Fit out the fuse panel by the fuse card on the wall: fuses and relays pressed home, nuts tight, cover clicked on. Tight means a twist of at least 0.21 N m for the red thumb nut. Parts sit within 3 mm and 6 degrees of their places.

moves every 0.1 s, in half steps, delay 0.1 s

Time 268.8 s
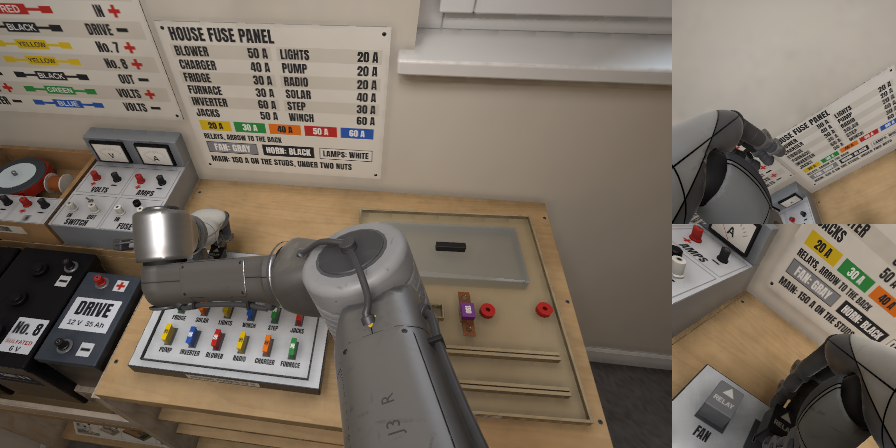C549 R434661368501600502513498599023t515531634i525570636m507570636r489547560e505583297 L439524359500600500497500400104t509510633i525388635m507387635r489387631e369520300

R501500498t500515496
R501502496t500515496
R500504494502500500500t500515496
R501504496t500515496
R501504496t500515496e492500500
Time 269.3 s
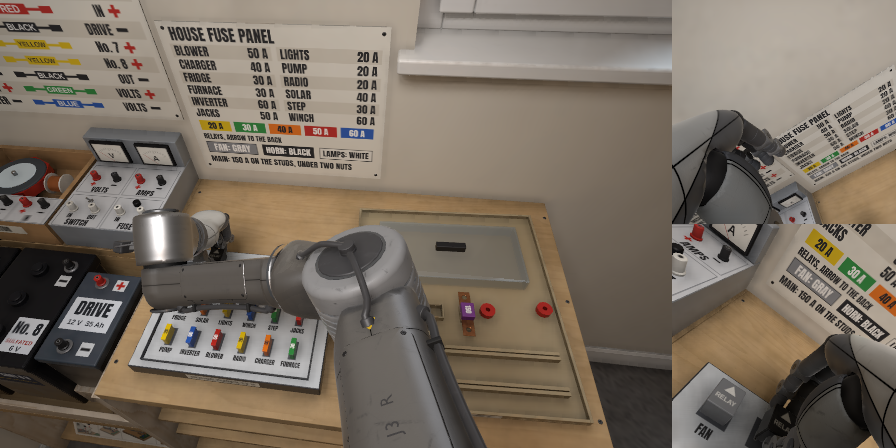C549 R434662368502600502513497599023t515531634i525570636m507570636r489547560e505583296 L439524359500600500497500400104t509510633i525388635m507387635r489387631e369520300

R501502498t500515496
R501502498t500515496
R503504497t500515496i500493498
R503504497t500515496
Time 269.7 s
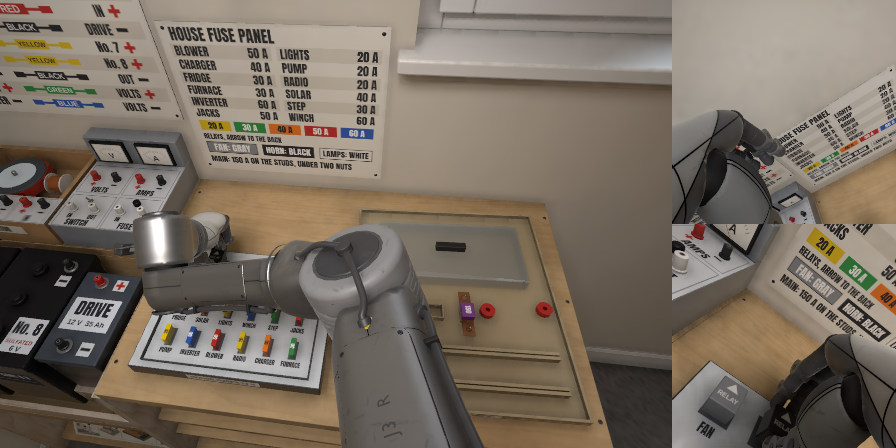C549 R434663368502600503513497599023t515531634i525570636m507570636r489547560e505583297 L439524359500600500497500400104t509510633i525388635m507387635r489387631e369520300

R501504498t500515496
R501506498t500515496i499493498
R501508498t500515496
R501496498t500515496
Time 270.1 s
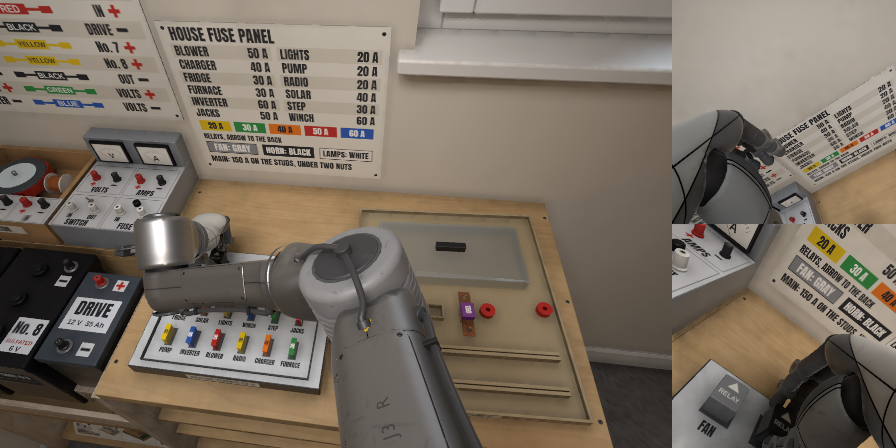C549 R434664368501600503513497599023t515531634i526570635m507570636r489547560e504583296 L439524359500600500497500400104t509510633i525388635m507387635r489387631e369520300

Rt500515496
Rt500515496m499492497
R501496498t500516496
Rt500516496
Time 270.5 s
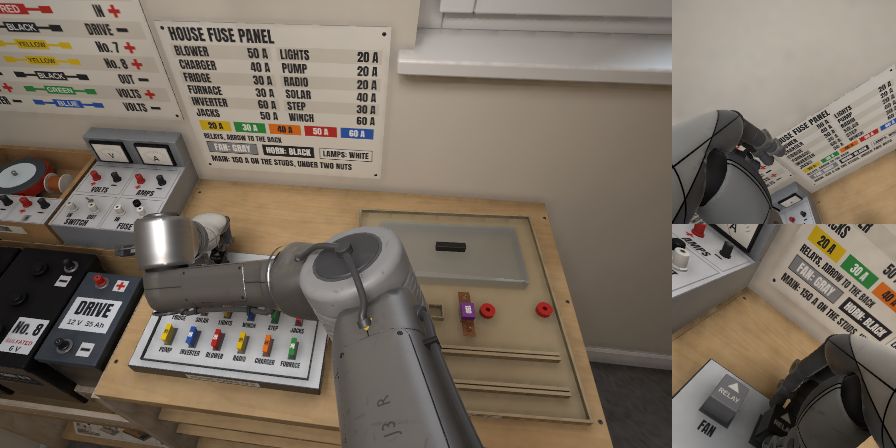C549 R434663368502600502513497599023t515531634i526570635m507570636r489547560e504584296 L439524359500600500497500400104t509510633i525388635m507387635r489387631e369520300

Rt500516496
Rt501520494i498491497m500490496
R501498498t502531488i498485495m500485493
R501500498t503533487i498484495m499484493
R501502498t503534487i498483495m499483493
R501506498t503533487i497483494
